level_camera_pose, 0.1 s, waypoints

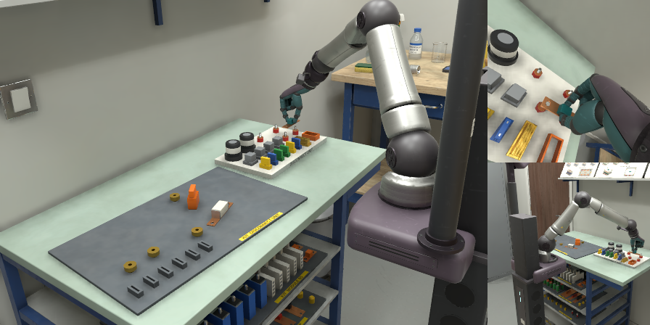R 139 567 1592, 0 100 0, -81 0 59, 5, tips 15 32 124, 16 60 126, 7 45 63, -10 43 56, -22 42 51. Base. Camera 654, -2 41 91, 100 4 0
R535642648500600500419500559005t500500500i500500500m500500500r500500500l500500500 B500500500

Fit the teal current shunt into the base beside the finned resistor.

R535642648500600500419500559000t501510496i501490497m500500501r500499500
